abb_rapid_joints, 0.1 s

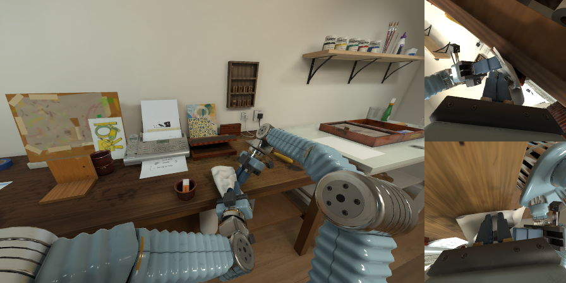R joints 5 11 -3 81 16 94 -104, 462 -247 19, -8 59 -81, -99 -13 0, 14. L joints -54 28 14 120 50 -61 -23, 420 -220 42, 89 -45 -3, 40 82 -40, 6. Torso joints 250. Camera 61 -28 390, 88 -26 -40, -29 -96 0
T_ROB_R: MoveAbsJ [5.0,11.3,-3.2,81.3,15.6,94.1,-104.4], vmax, fine, tool0;
T_ROB_R: g_MoveTo 14.4;
T_ROB_L: MoveAbsJ [-54.4,27.9,13.6,120.3,49.9,-60.9,-23.3], vmax, fine, tool0;
T_ROB_L: g_MoveTo 6.0;
Set_torso [250.2];

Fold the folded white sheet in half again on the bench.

T_ROB_R: MoveAbsJ [5.0,11.4,-3.2,81.4,15.6,94.0,-104.4], vmax, fine, tool0;
T_ROB_L: MoveAbsJ [-53.4,28.6,15.4,119.3,51.2,-61.0,-15.2], vmax, fine, tool0;
T_ROB_L: g_MoveTo 1.3;
